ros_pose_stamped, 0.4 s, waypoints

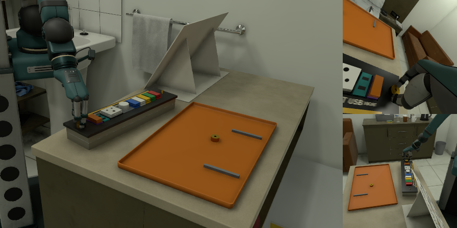R 82 -471 64, 0 0 -100, 2 -100 0, 6, tips 12 32 124, 16 63 125, 6 43 71. Base. Camera -96 -1274 475, 44 79 -43, 89 -46 6
pose: {position: {x: 0.0815, y: -0.4708, z: 0.0643}, orientation: {x: 1.000, y: 0.009, z: -0.001, w: 0.002}}
gripper: {position: 0.0065}
thumb: {thumb_x: 0.0116, thumb_y: 0.0319, thumb_z: 0.1241}
index: {index_x: 0.0163, index_y: 0.0633, index_z: 0.1255}
middle: {middle_x: 0.0064, middle_y: 0.0435, middle_z: 0.0707}
base: {forward: 0.0000, left: 0.0000, turn_left: 0.000}

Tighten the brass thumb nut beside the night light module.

pose: {position: {x: 0.0823, y: -0.4707, z: 0.0646}, orientation: {x: 1.000, y: 0.009, z: 0.000, w: 0.001}}
gripper: {position: 0.0156}
thumb: {thumb_x: 0.0133, thumb_y: 0.0254, thumb_z: 0.1242}
index: {index_x: 0.0174, index_y: 0.0680, index_z: 0.1255}
middle: {middle_x: 0.0064, middle_y: 0.0434, middle_z: 0.0703}
base: {forward: 0.0001, left: 0.0000, turn_left: 0.000}
